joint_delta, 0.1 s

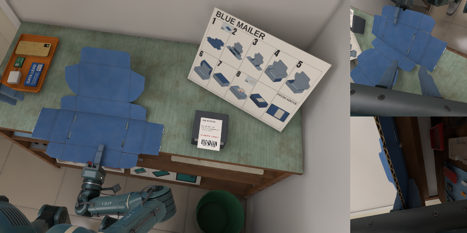R joints 42 26 -118 98 -55 -97 30, 402 -91 3, 100 5 0, 0 0 -100, 3. L joints 70 59 -73 101 -70 66 -136, 462 175 178, 2 -63 -78, -16 76 -62, 43. Torso joints 414. Base. Camera 156 -402 984, 40 7 -92, 19 -98 1

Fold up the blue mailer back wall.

R500500500500500500499497 L480483506450532482518497 B500500500
